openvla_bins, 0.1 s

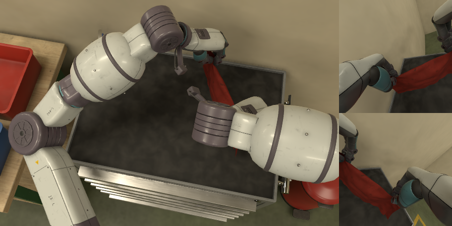R 204 28 902, 7 33 94, 90 -42 8, 0, tips 21 47 154, 30 63 155, 6 59 153. L 112 -152 973, 7 33 94, -91 42 -8, 0, tips 20 -70 145, 31 -82 158, 6 -89 155. Camera 1030, -1 -37 -93

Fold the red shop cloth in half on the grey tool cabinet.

115 133 126 128 127 128 0 128 128 128 128 128 128 128 128 128 116 133 126 127 127 128 0 128 128 128 128 128 128 128 128 128
